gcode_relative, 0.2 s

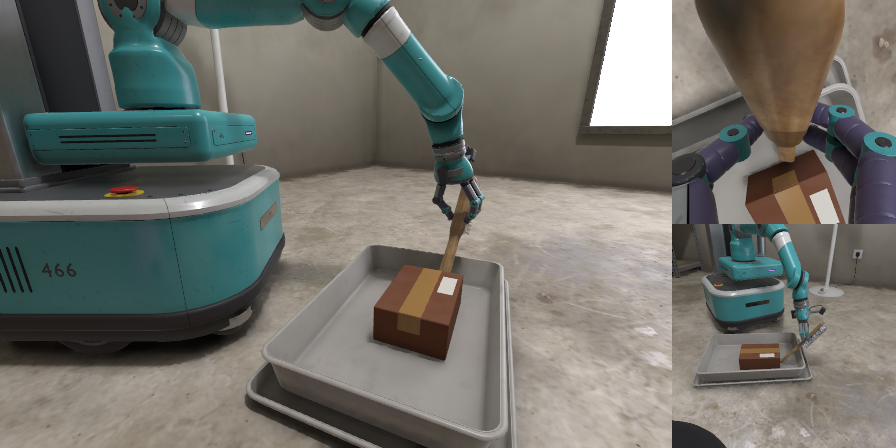R 620 48 150, 27 9 -96, 71 -69 13, 23, tips 0 -20 122, 10 17 122, -10 18 123. Camera 388 -592 333, -4 95 -30, 100 3 -2

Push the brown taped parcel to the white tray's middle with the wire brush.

G91 G1 X0.5 Y0.2 Z1.3 A0.0 B0.0 C0.0 S8.8
